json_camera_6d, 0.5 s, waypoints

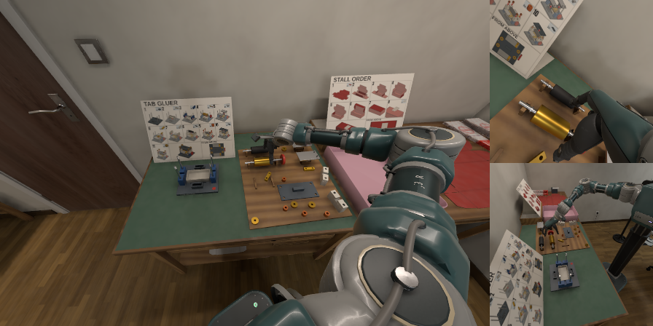R 111 -45 762, 0 68 73, -13 -73 67, 92, tips 16 -8 124, 23 97 127, 7 101 125, -10 40 66, -21 39 59. Base. Head -30 47. Camera 622, 0 -68 -73
{"arm": {"position": [0.111, -0.045, 0.762], "rotation": [-0.992, 0.091, -0.089, -0.127, -0.728, 0.674], "gripper": 0.092, "thumb": [0.016, -0.008, 0.124], "index": [0.023, 0.097, 0.127], "middle": [0.007, 0.101, 0.125], "ring": [-0.010, 0.040, 0.066], "little": [-0.021, 0.039, 0.059]}, "base": [0.000, 0.000, 0.000], "head": [-0.527, 0.820]}

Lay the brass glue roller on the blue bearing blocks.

{"arm": {"position": [0.108, -0.041, 0.766], "rotation": [-0.992, 0.090, -0.088, -0.126, -0.733, 0.668], "gripper": 0.082, "thumb": [0.015, 0.001, 0.124], "index": [0.024, 0.096, 0.125], "middle": [0.007, 0.093, 0.125], "ring": [-0.010, 0.040, 0.066], "little": [-0.021, 0.040, 0.059]}, "base": [0.000, 0.000, 0.000], "head": [-0.527, 0.820]}
